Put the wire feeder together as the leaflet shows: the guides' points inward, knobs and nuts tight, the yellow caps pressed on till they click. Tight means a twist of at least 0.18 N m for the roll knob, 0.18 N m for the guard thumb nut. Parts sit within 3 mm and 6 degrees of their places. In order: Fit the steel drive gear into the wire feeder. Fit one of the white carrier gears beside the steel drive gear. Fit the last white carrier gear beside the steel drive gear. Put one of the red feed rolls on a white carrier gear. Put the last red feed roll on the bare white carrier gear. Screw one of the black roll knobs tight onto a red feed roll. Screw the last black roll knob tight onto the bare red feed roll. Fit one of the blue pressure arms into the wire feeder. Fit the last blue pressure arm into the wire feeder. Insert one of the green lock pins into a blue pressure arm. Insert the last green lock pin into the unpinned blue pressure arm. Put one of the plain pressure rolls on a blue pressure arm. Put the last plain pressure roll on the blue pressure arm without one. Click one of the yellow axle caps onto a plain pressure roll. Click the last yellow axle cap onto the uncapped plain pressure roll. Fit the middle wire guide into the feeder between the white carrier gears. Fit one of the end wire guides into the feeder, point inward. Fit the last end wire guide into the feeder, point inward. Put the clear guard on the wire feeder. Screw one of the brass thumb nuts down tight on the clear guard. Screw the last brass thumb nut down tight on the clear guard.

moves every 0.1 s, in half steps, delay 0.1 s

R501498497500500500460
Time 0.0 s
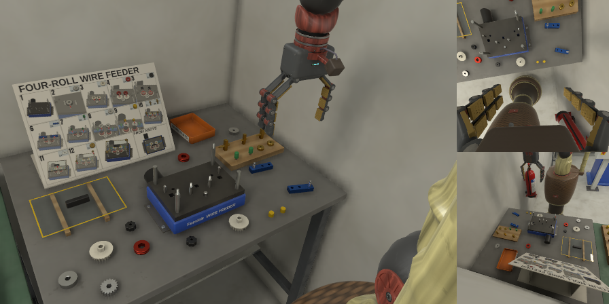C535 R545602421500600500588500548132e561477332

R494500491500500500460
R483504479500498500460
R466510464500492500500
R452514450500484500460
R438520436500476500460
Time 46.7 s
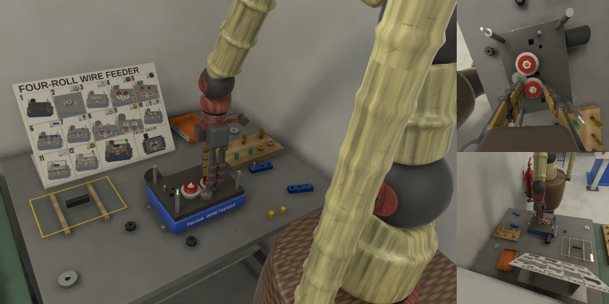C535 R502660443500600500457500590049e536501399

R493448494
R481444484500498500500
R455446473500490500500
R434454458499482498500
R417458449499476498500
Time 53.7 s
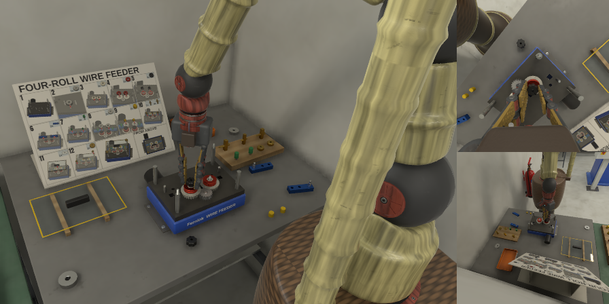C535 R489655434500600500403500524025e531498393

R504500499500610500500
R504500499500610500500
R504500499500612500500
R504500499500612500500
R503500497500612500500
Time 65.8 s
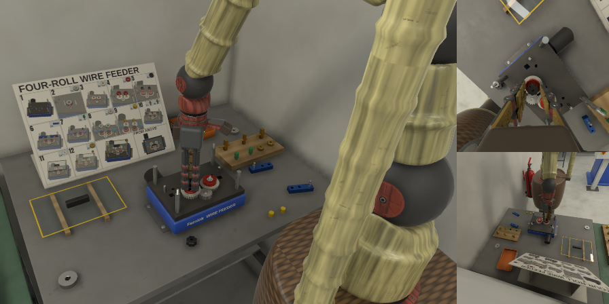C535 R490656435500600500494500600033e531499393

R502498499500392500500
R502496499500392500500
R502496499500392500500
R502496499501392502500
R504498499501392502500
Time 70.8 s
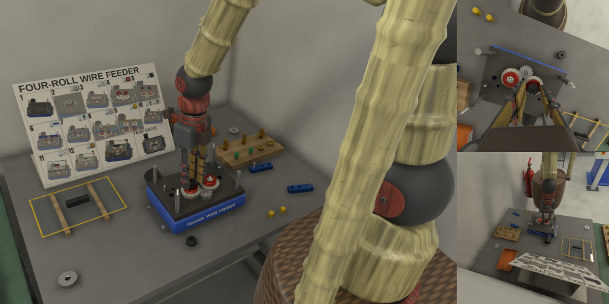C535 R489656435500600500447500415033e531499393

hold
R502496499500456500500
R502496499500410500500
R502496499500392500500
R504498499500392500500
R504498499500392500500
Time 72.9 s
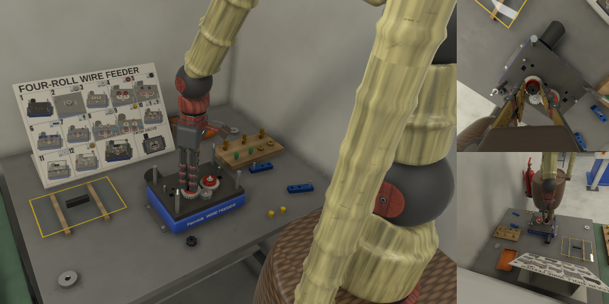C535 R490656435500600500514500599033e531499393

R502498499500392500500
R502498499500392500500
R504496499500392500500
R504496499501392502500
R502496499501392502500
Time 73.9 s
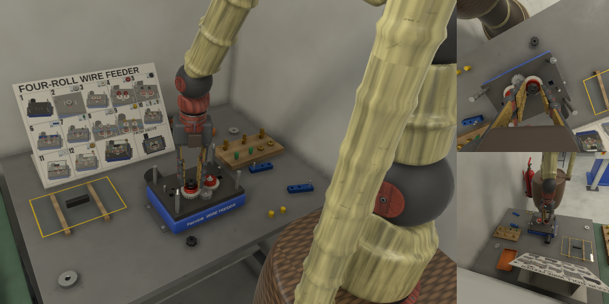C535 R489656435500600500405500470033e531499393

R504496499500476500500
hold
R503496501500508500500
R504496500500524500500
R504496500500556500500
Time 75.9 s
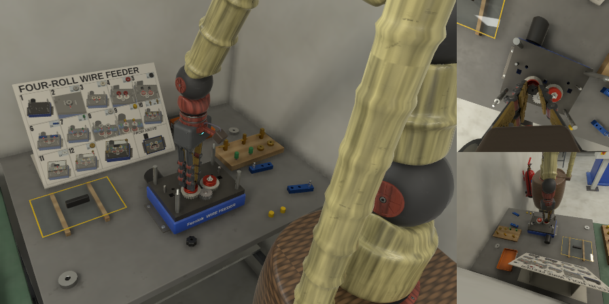C535 R490656435500600500559500581025e531499393

R502496499500606500500
R502496499500606500500
R502496499500604500500
R502496499500604500500
R502496499500604500500
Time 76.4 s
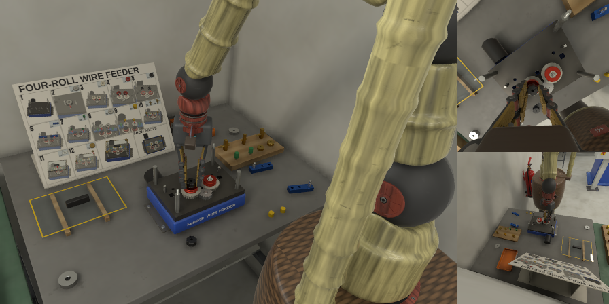C535 R490656435500600500600500496025e531499393

R502496499500604500500
R502494499500604500500
R502494499500604500500
R502494499500604500500
R503494501500604500500
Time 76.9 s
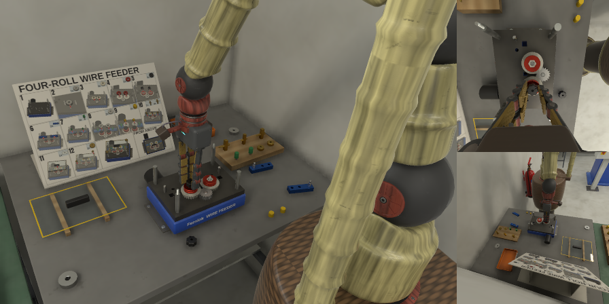C535 R490656434500600500553500415025e531499393

R503494501500606500500
R503494501500602500510
R503494501500588500508
R503494501500570500500
R503494501500540500500
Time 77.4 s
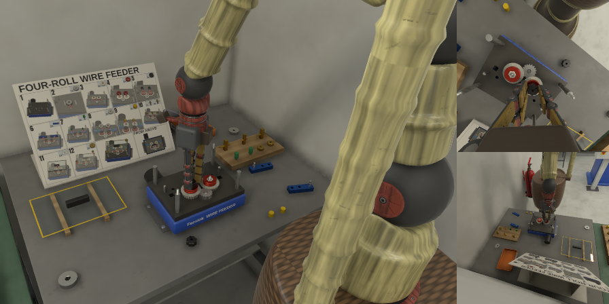C535 R489657434500600500464500407025e531499393

R503494501500514500500
hold
hold
hold
hold
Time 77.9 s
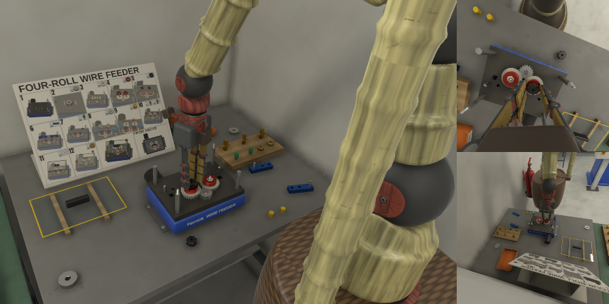C535 R490656435500600500448500415033e531499393

hold
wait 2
R504498499500458500500
R504498499500416500500
R502496499501398502500
R502496499501398502500
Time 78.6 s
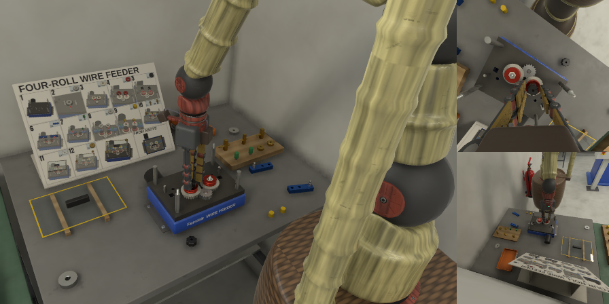C535 R490656435500600500476500403033e531499393

R504496499500398500500
R504496499500396500500
R502496499500396500500
R502498499500398500500
R502498499500398500500
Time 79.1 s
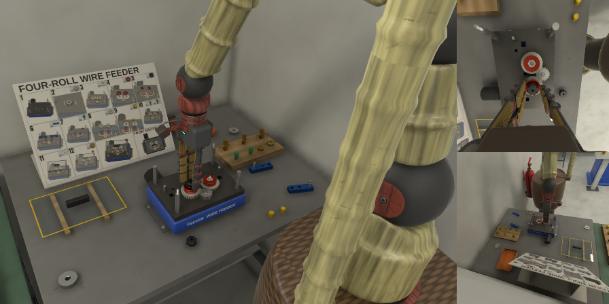C535 R490656435500600500566500425033e531499393

R502496499500398500500
R504496500500398500500
R504496500500398500500
R502498499500398500500
R502496499500398500500
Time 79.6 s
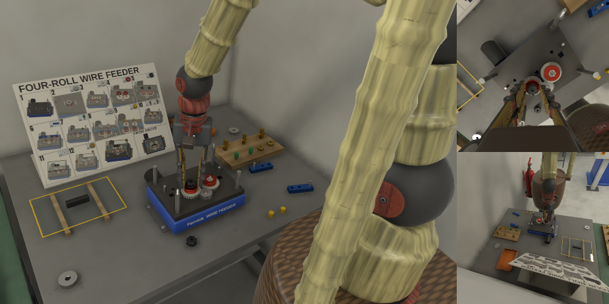C535 R490656435500600500599500511033e531499393

R502496499500398500500
R502496499500398500500
R504498499500398500500
R504498499500398500500
R504496499500398500500
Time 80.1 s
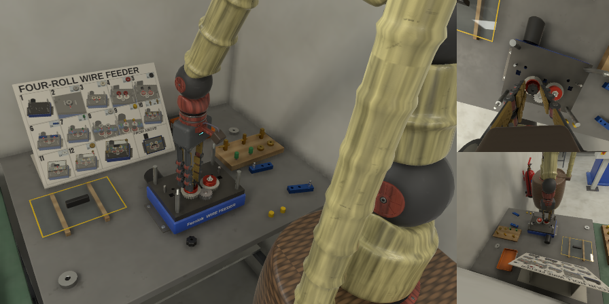C535 R489656435500600500548500587033e531499393

R502496499500396500500
R502496499500396500500
R502498499500398500500
R502498499501398502500
R502496499501402502482
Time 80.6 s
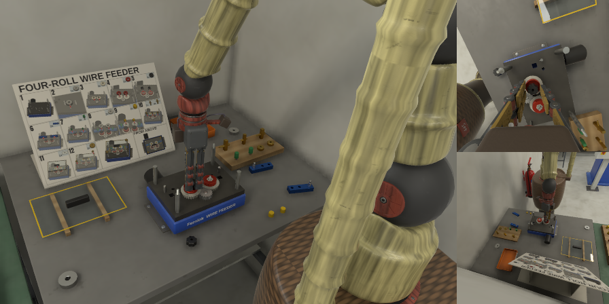C535 R490656435500600500456500590033e531499393

R504496499500426500500
R504498499500454500500
R502498499500476500500
hold
R504496499500508500500
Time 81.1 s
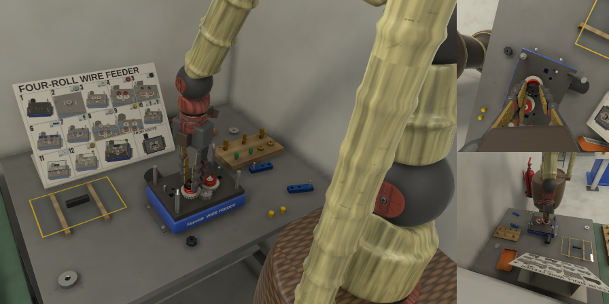C535 R489656435500600500413500550026e531499393

R504496499500524500500
R504496499500556500500
R504496499500588500500
R504496499500604500500
R504496499500606500500
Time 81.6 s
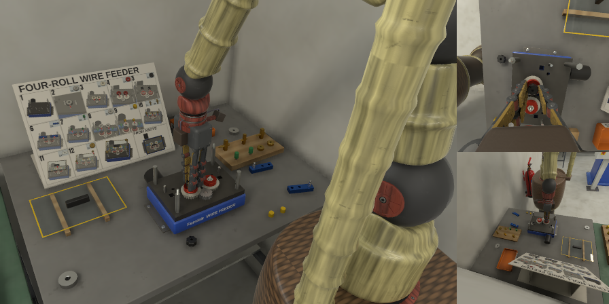C535 R489656435500600500439500579025e531499393

R502496499500604500500
R502496499500604500500
R502496499500606500500
R502496499500606500500
R502496499500606500500
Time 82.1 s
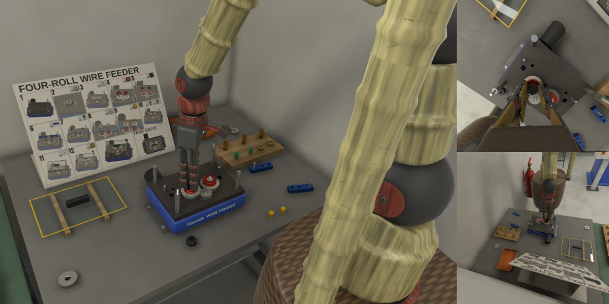C535 R490656435500600500532500595025e531499393

R502496499500606500500
R502496499500606500500
R502496499500606500500
R502496499500606500500
R502496499500604500500
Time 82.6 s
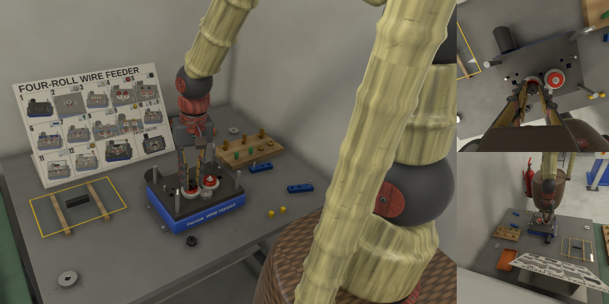C535 R490657435500600500597500525025e531499393

R502496499500594500500
R502496499503582501500
R503496501503562501500
R503496501500540500500
R503496503500522500500
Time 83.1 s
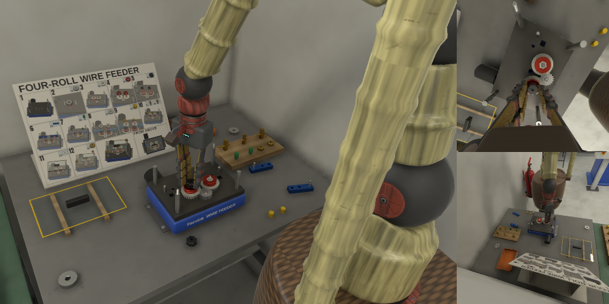C535 R489657434500600500586500450025e531499393

hold
hold
R505496502500502500512
hold
hold
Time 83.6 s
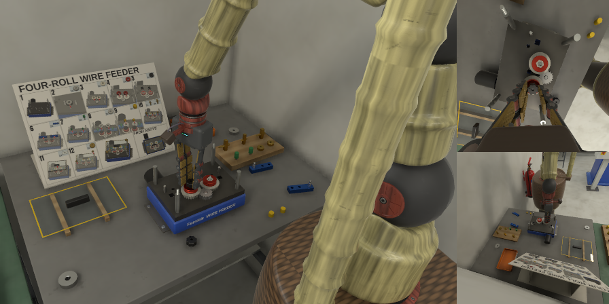C535 R489657434500600500582500442025e531499393

hold
hold
hold
R501496497
hold
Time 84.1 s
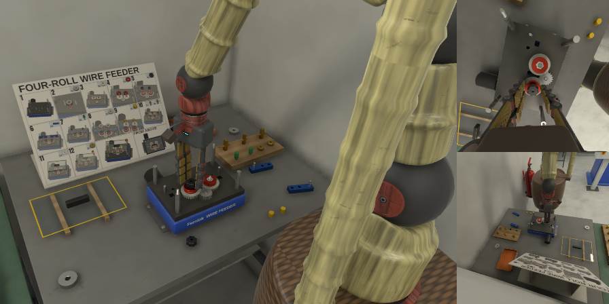C535 R490656435500600500581500442037e531499393

hold
hold
hold
R504480499
R503460497501498502515
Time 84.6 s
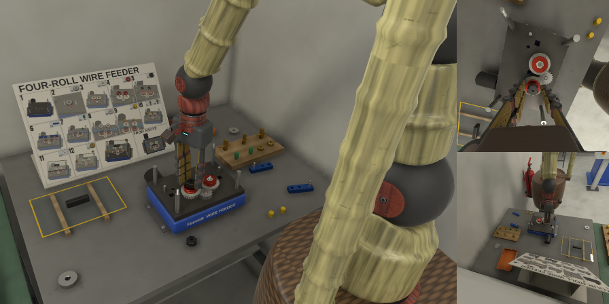C535 R490656435500600500581500442037e531499393

R505438491501490502500
R507430480500478500500
R507440458500456500500
R508464434499436498500
R509482421499428498500
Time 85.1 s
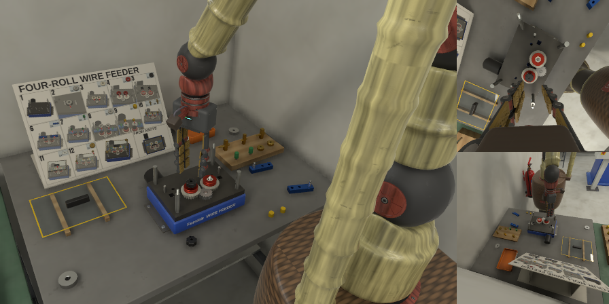C535 R491642428499600501593501463045e539491384

R510494418500424500500
R513506419498424501500
R513518424497424499500
R509540442497424499500
R506564465498424501500
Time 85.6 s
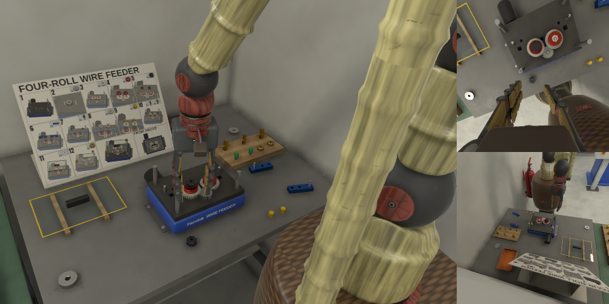C535 R493643407500600501595500532052e542487373

R504578483498424501500
R502578495500426500500
R502576499501436502500
R504570499501448502500
R504552500501470502500
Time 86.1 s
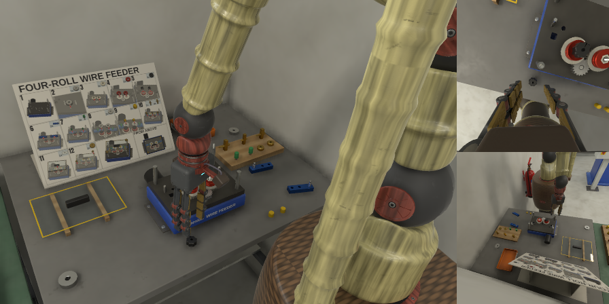C535 R493665404500600500555500583052e529498380

R502532499501488502500
R504514499
hold
hold
hold
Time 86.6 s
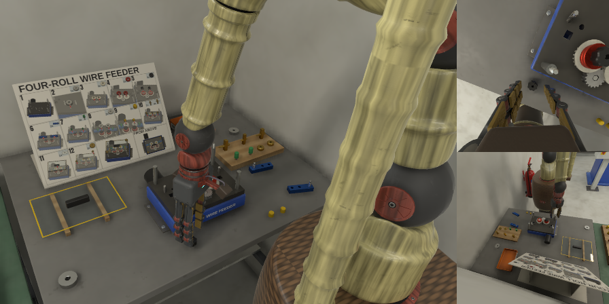C535 R493671404500600500547500588052e524503383

R502508499
R502520499
R504524499
R504522499500500500466
R504516499
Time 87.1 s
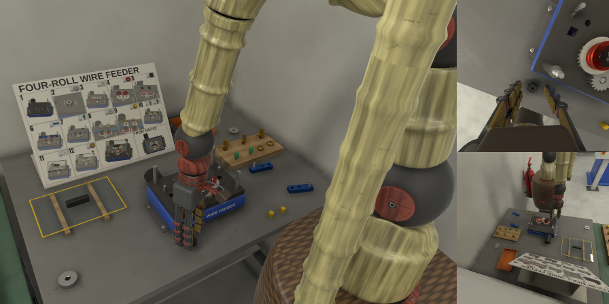C535 R493676404500600500547500588052e522506385

R504512499
R502504499
R502500499
hold
hold
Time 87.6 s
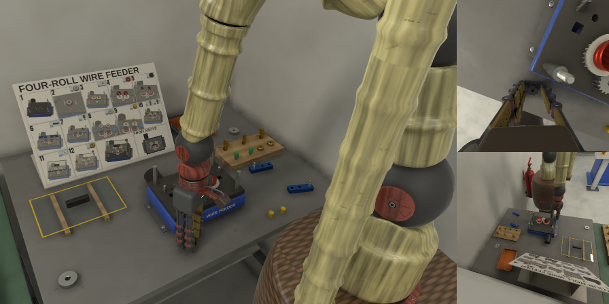C535 R493678404500600500547500588033e520509386

hold
hold
R502480499
R502460499500496500500
R502436499500478500490
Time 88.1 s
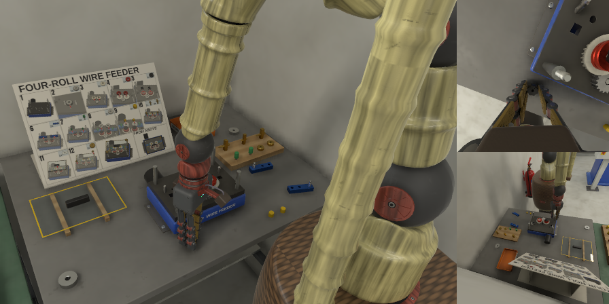C535 R493676404500600500547500588025e521508386

R504424499500458500500
R504420499500442500500
R504424499499430498500
R502426499499424498500
R502428499499422498500
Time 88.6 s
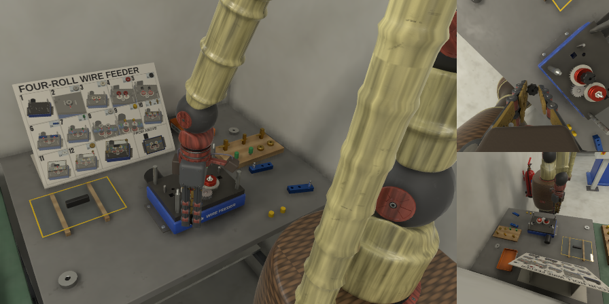C535 R493657404500600501500499600025e532495378

R503428503500422500500
R506430510500422500500
R509444529499424498500
R512462547499424498500
R514486561499424498500
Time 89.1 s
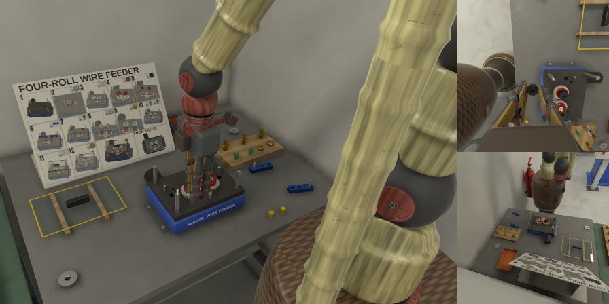C535 R494640408500600500434500575025e544486371

R515500569500424500500
R517508569502422499500
R518510566503422501500
R519512564503424501500
R520514565503426501500
